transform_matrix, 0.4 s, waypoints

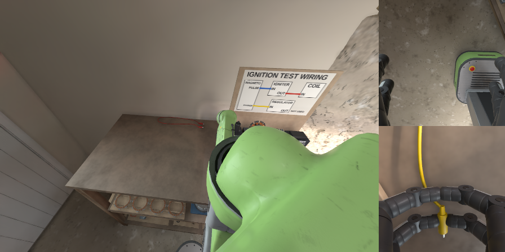R 259 -571 12, -14 -3 -99, -23 97 0, 0, tips 18 -6 129, 18 4 130, -18 11 128, -18 -10 128. L 429 365 -22, 0 0 -100, 0 -100 0, 126, tips 18 74 147, 18 -74 147, -18 -74 147, -18 74 147. Base. Head -48 42. Camera 88 -63 669, 50 -55 -67, -74 -67 0
right matrix: -0.964 -0.226 -0.140 0.259 -0.223 0.974 -0.035 -0.571 0.145 -0.002 -0.989 0.012; gripper: 0.000; thumb: 0.018 -0.006 0.129; index: 0.018 0.004 0.130; middle: -0.018 0.011 0.128; ring: -0.018 -0.010 0.128
left matrix: 1.000 -0.001 -0.001 0.429 -0.001 -1.000 0.002 0.365 -0.001 -0.002 -1.000 -0.022; gripper: 0.126; thumb: 0.018 0.074 0.147; index: 0.018 -0.074 0.147; middle: -0.018 -0.074 0.147; ring: -0.018 0.074 0.147
base: 0.000 0.000 0.000
head: -0.839 0.733

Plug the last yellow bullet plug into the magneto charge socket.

right matrix: -0.964 -0.226 -0.142 0.258 -0.223 0.974 -0.033 -0.571 0.146 0.000 -0.989 0.033; thumb: 0.018 0.007 0.119; index: 0.018 -0.017 0.113; middle: -0.018 -0.009 0.115; ring: -0.018 0.009 0.115
left matrix: 1.000 -0.001 -0.001 0.430 -0.001 -1.000 0.001 0.365 -0.001 -0.001 -1.000 -0.021
head: -0.837 0.733
